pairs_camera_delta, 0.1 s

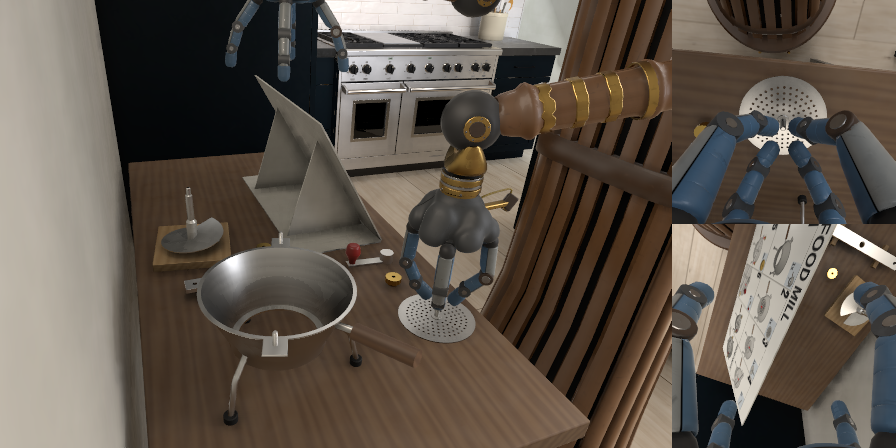R -95 -319 954, -5 88 47, -100 -3 -5, 195, tips 0 -110 179, 109 0 179, 0 109 179, -109 0 179. L 170 111 788, -5 88 46, 95 18 -25, 23, tips 0 21 178, 21 0 178, 0 -21 178, -21 0 178. Camera 508, 6 -88 -47

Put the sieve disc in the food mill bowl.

R: position x=+0 y=+0 z=+0 | L: position x=-1 y=+13 z=+8 rotation rx=+0.0 ry=-0.1 rz=+0.1 grip=-2 thumb thumb_x=+0 thumb_y=-1 thumb_z=-1 index index_x=-2 index_y=+0 index_z=-1 middle middle_x=+0 middle_y=+2 middle_z=-1 ring ring_x=+2 ring_y=+0 ring_z=-1
